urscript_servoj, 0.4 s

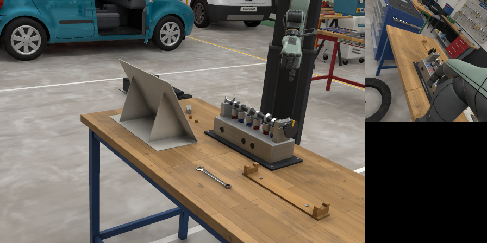R joints 4 -2 142 3 -102 -3, 474 -1 1111, 0 0 -100, 100 0 0, 63, tips 19 1 149, 19 112 150, 8 53 90, -13 48 79. Torso joints 801. Base. Camera 2388 -58 1549, -92 -20 -35, -23 97 7
servoj([0.0784, -0.0429, 2.4720, 0.0514, -1.7852, -0.0500])
rq_move(117)
set_thumb([0.019, 0.001, 0.149])
set_index([0.019, 0.112, 0.150])
set_middle([0.008, 0.053, 0.090])
set_ring([-0.013, 0.048, 0.079])
set_torso([0.801])
set_base([0.000, 0.000, 0.0000])

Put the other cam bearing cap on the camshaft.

servoj([0.1053, -0.0450, 2.4729, 0.0680, -1.7844, -0.0677])
rq_move(113)
set_thumb([0.019, 0.000, 0.149])
set_index([0.019, 0.113, 0.150])
set_base([0.000, 0.000, 0.0005])
